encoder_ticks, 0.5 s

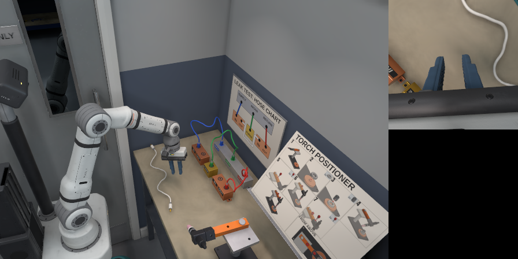R joints -23 17 110 -18 56 -27, 511 130 944, 8 -25 -96, -86 47 -20, 26. Torso joints 407. Camera 261 -825 1975, 25 74 -62, 95 -30 4
1783,2238,3298,1838,2687,1744,26,407

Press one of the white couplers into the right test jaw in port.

1770,2288,3313,1724,2834,1717,26,407
